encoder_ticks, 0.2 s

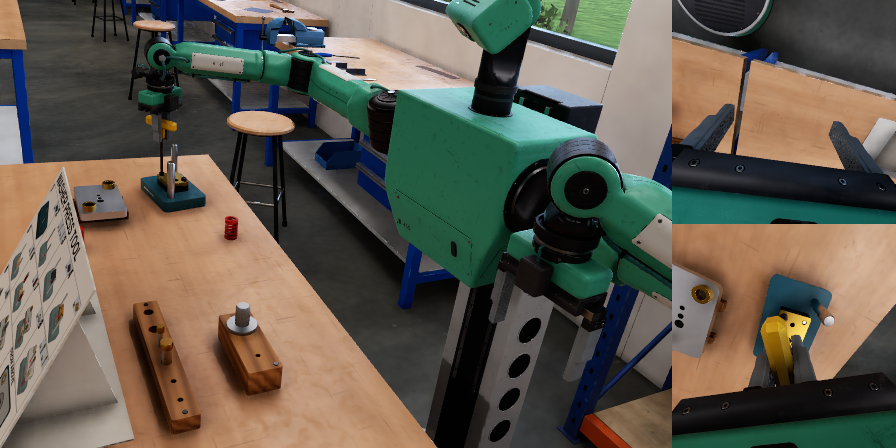R joints 75 93 -70 82 -90 95 47, 429 -738 1043, -1 0 -100, -85 -53 1, 17. L joints 122 90 -89 132 -67 114 -133, 332 417 1172, 0 0 -100, 0 100 0, 110. Torso joints 654. Base. Camera 893 802 1592, -50 -75 -43, -85 51 11
2902,3104,1248,2982,1023,3131,2588,17,3434,3070,1032,3548,1287,3341,534,110,654,0,0,2048

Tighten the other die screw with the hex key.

2912,3104,1266,2984,1018,3153,2581,0,3435,3071,1033,3549,1288,3341,533,110,654,0,0,2048
